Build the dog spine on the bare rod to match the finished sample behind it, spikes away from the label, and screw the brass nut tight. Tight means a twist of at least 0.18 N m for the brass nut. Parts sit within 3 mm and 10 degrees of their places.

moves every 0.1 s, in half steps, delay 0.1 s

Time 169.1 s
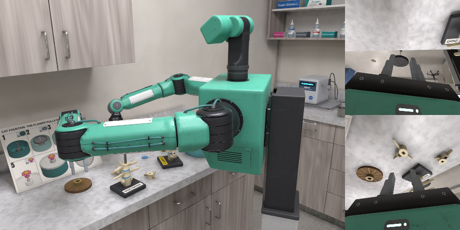C515 R433637584500591458600500501038e517568645 L409630512520589459590500543038e432571448

R522508547494536501500
R522512547494536501500
R521518546494536501500
R520518543494536501500
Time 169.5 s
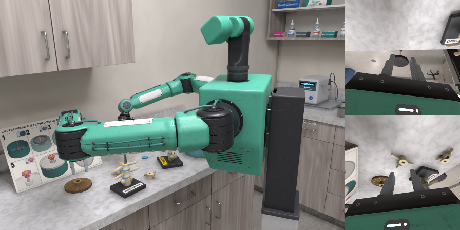C515 R437640594488589456597501474038e528569653 L409630512520589459590500543038e432571448

R520518543494538501500e543504525 Le501502506
R520520543496538502500
R519520544496536502500
R519520544495536504500
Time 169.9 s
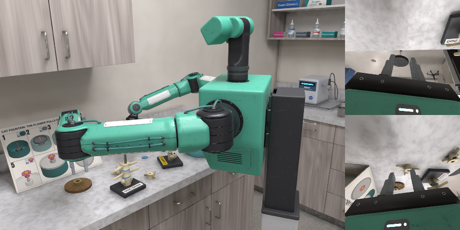C515 R441645604475587458586500449038e539569658 L409630513520589459590500543038e432571448

R519520544495536504500
R522520544495536504500e541500516
R525522544498536503500
R529522542498538503500
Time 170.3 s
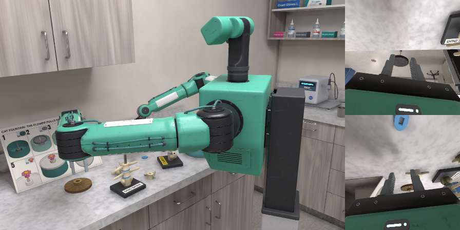C515 R445650613462585463570500428038e549569662 L409630513520589459590500543038e432572448

R535520537496538505500
R539520532496536505500
R537520528498534503500
R532518524499530504500
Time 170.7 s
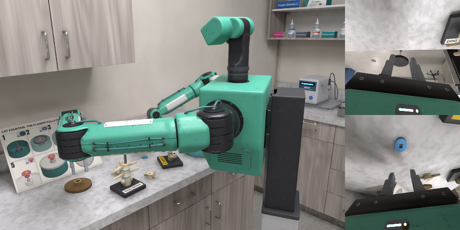C515 R452654621451583473548500412038e559569665 L409630513520589459590500543038e432571448

R527512518499524504500
R520508513499518502500e513500502
R512504507
hold
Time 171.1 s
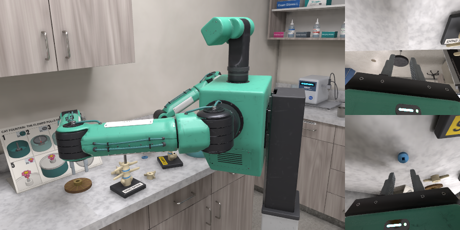C515 R456657624447582479536500407038e564569665 L409630513520589459590500543038e432572448

R501498496500500500500
R501498496
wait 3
R501498496
R502498494
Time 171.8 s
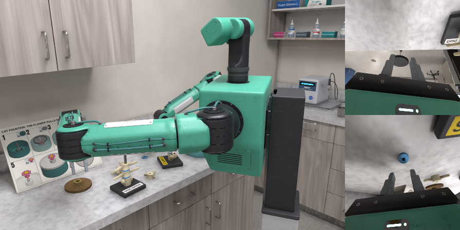C515 R456657624447582479536500407038e564570665 L409630513520589459590500543038e432572448

hold
hold
hold
R502500497
R505504496
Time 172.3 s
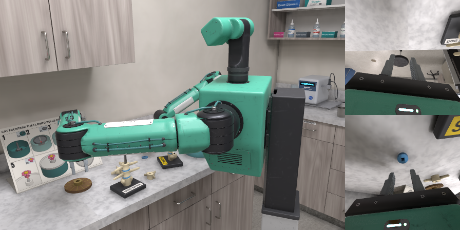C515 R456657624447582479536500407038e564570665 L409630513520589459590500543038e432572448

R507508498502502501500
R508508496
R508506496500502500500
R507506498500502500500
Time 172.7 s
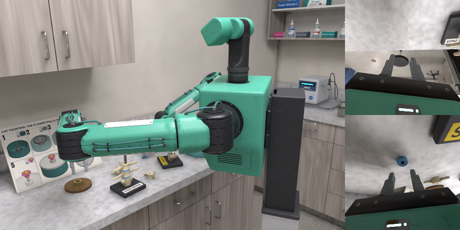C515 R458659624446582480535500406038e564571665 L409630513520589459590500543038e432572448

R507508498
R508508496500502500500
R508506496500504500500
R505506496
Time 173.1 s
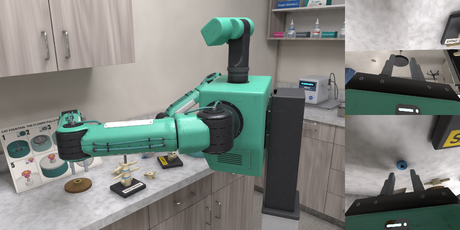C515 R459661623446582481533500406038e565572666 L409630513520589459590500543038e432572448

R504508498
R502510497
R504510495
R502506497
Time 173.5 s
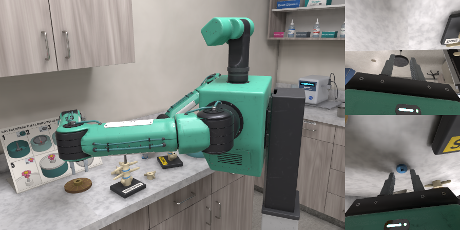C515 R459663623446582481533500406038e565573665 L409630513520589459590500543038e432572448

R504504498
R502502497
R502502497
R501500498502502501500
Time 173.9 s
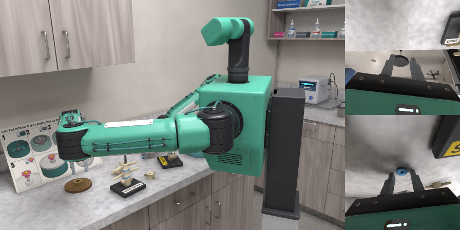C515 R459664623446582481533500406038e565573665 L409630513520589459590500543038e432572448

R501500498
R501500498
R501500496
R501502496
hold
R502498497
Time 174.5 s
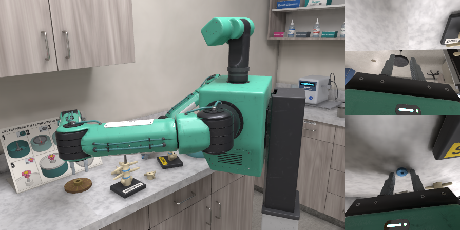C515 R459665623445582482532500405038e565574665 L409630513520589459590500543038e432572448

hold
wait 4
R500498497500500500493
hold
R501498498500500500493
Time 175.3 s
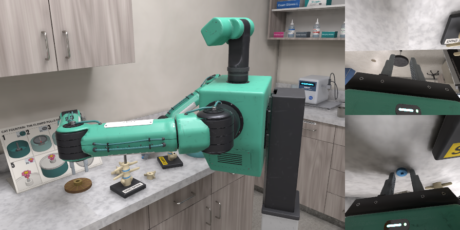C515 R459665623445582482532500405031e565574665 L409630513520589459590500543038e432572448

R502498497
R502498497500500500493
hold
R501498498500500500493
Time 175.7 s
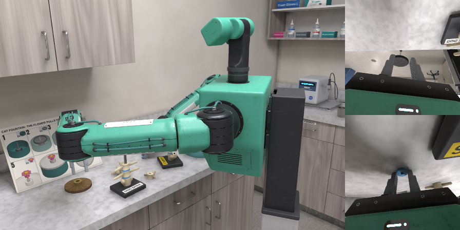C515 R459665623445582482532500405026e565574665 L409630513520589459590500543038e432572448

hold
hold
hold
R494476498
R487454500
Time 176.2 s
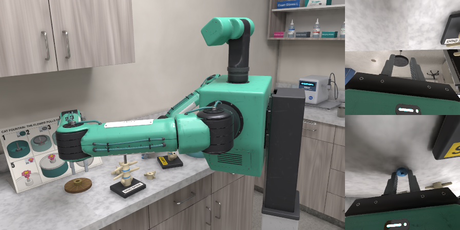C515 R459665623445582481532500405026e565573665 L409630513520589459590500543038e432572448

R478430496503496500500
R474420488501492498500
R470416470500486500500
R469418454500482500500e466468495 Le500502507
